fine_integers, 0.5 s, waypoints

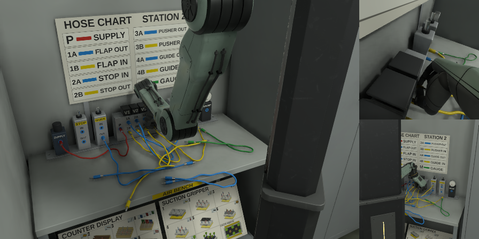R 447 -503 39, 40 -5 -92, -71 -64 -27, 0, tips 19 43 128, 24 69 131, 8 54 75, -14 52 67. Base. Camera -57 642 733, 28 -84 -46, -95 -32 0
44745,-50255,3893,-26752,12608,-5927,0,1900,4276,12797,2424,6861,13150,810,5380,7547,-1357,5165,6735,0,0,0

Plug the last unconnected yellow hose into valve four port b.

44758,-50159,3760,-26703,12574,-5850,742,1883,3679,12671,2340,7355,13047,811,5476,7467,-1357,5257,6652,-41,-2,-7
